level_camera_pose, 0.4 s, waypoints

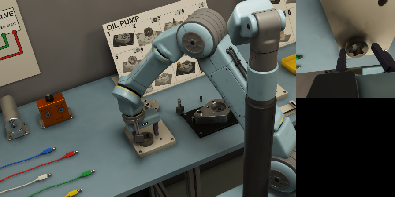R -146 926 980, 0 100 0, 91 0 41, 58. Camera 972, -7 61 79, 99 12 0
R464732495500600500591500541058

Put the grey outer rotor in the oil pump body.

R464732495500600501591500541010
